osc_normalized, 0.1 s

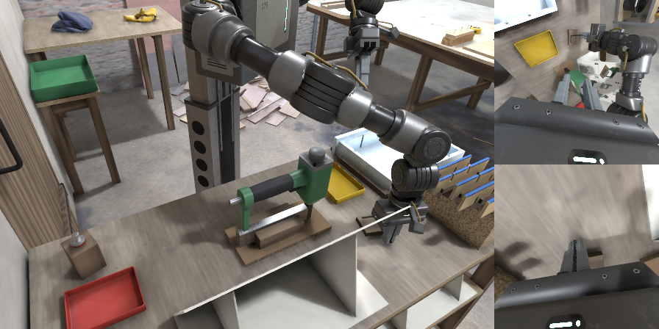R 642 -281 19, 0 0 -100, -73 -68 0, 3. L 452 -110 325, 29 -50 -81, 41 -70 58, 26. Base. Camera 635 -946 687, -42 67 -61, 84 54 1

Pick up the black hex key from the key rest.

[0.001, -0.001, 0.011, 0.000, 0.000, 0.000, 1.00, 0.000, 0.000, 0.000, 0.000, 0.000, 0.000, 0.53, 0.000, 0.000, 0.000]
